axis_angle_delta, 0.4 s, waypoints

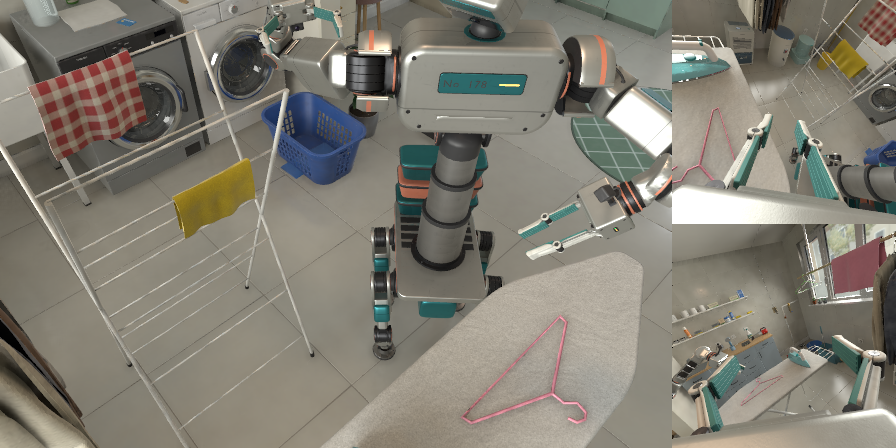R 241 -420 1468, 95 29 -7, 28 -95 -12, 144. L 549 67 1199, 4 -76 -65, -98 -16 13, 40. Camera 1284 -295 2013, -68 -4 -73, -5 100 0

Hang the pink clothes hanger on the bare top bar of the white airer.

right position: 0.0 0.0 0.0
left position: 5.9 2.3 -14.2; rotation: 0.68 0.11 0.73 28.8
